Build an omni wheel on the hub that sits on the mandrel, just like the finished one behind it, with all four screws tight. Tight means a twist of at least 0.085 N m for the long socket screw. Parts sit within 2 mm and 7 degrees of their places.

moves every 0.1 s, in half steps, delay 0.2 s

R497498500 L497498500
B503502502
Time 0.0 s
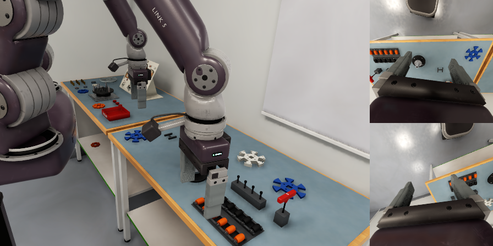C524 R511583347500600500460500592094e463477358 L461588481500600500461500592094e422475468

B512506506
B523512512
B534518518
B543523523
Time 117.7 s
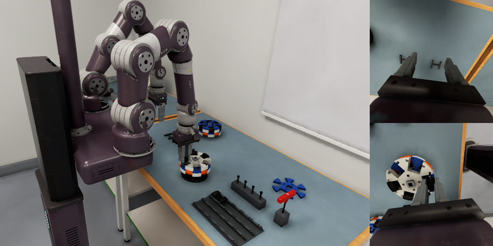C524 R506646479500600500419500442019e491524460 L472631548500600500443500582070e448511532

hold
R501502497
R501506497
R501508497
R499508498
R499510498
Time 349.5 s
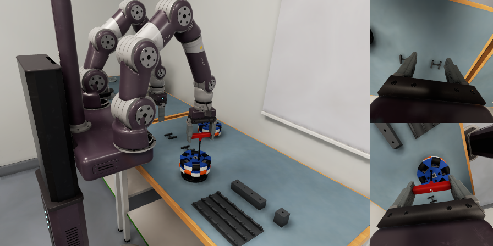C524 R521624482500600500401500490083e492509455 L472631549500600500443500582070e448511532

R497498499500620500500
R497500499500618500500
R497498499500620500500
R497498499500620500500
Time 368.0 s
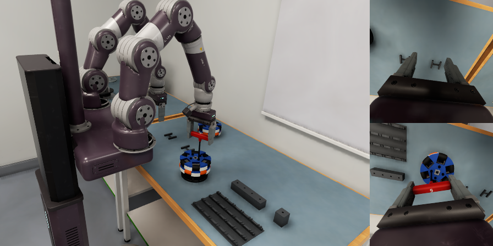C524 R521625482500600500429500571083e493510455 L472631549500600500443500582070e448511532

R498500501500620500500
R498500501500620500500
R500500500500618500500
R499500498500620500500
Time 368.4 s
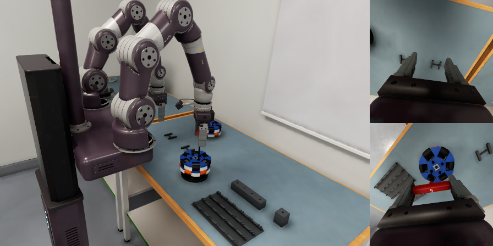C524 R521625482500600500511500599083e493510455 L472631548500600500443500582070e448511532

R499500498500620500500
R499500498499620498500
R499500498499620498500
R499500498500620500500
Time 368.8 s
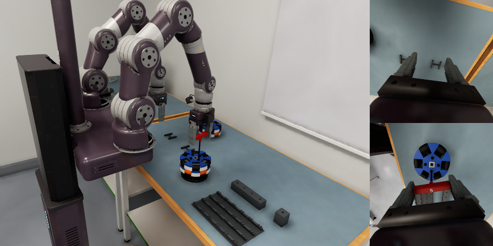C524 R521625483500600500584500554083e493510455 L472631549500600500443500582070e448511532

R499500498500620500500
R499502498498612501500
R499502498498570501500
R499502498500526500500
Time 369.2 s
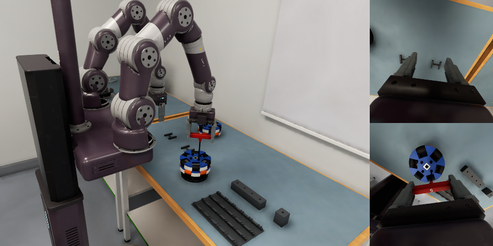C524 R521625483500600500593500464083e493510455 L472631548500600500443500582070e448511532

hold
hold
R497496499500492500500
R497490499500486500500
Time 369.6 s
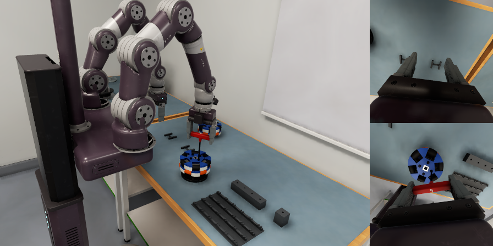C524 R521625483500600500591500459083e493510455 L472631548500600500443500582070e448511532

R497486499500484500500
R497484499500476500500
R499490498500442500500
R499496498500406500500
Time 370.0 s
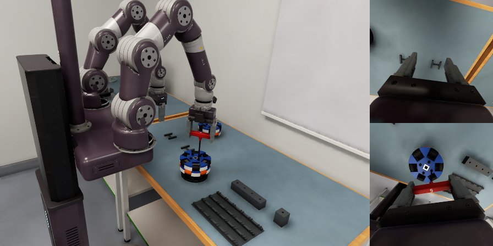C524 R521623483500600500596500471083e492509455 L472631548500600500443500582070e448511532

R497500499502390499500
R497498499503386501500
R496498498501386502500
R498498497500386500500
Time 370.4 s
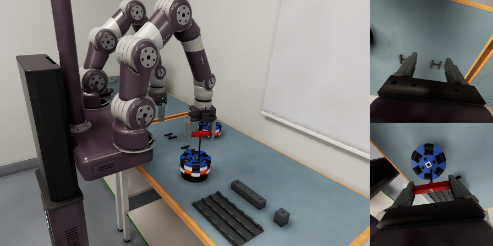C524 R521622483500600500589500545083e492509454 L472631549500600500443500582070e448511532

R498498497500384500500
R499498498500386500500
R497498499500386500500
R496500498500384500500
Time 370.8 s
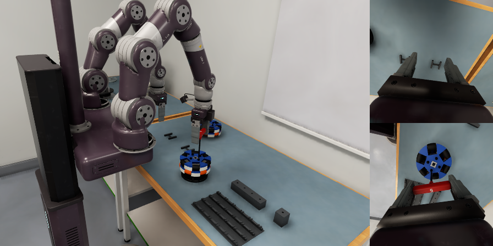C524 R521622482500600500524500597083e491509454 L472631548500600500443500582070e448511532

R498498497500384500500
R498498497500386500500
R499498498500386500500
R499498498500386500500
